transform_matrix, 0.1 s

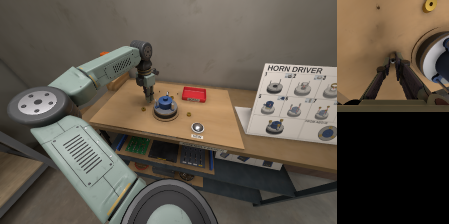R 742 121 47, 0 0 -100, -65 -76 0, 13. Base. Camera 237 1 437, 71 1 -70, 2 -100 0
matrix: 0.756 -0.655 0.000 0.742 -0.655 -0.756 0.002 0.121 -0.001 -0.002 -1.000 0.047; gripper: 0.013
base: 0.000 0.000 0.000

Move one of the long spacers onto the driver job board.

matrix: 0.756 -0.655 0.000 0.741 -0.655 -0.756 0.002 0.121 -0.001 -0.002 -1.000 0.046; gripper: 0.023
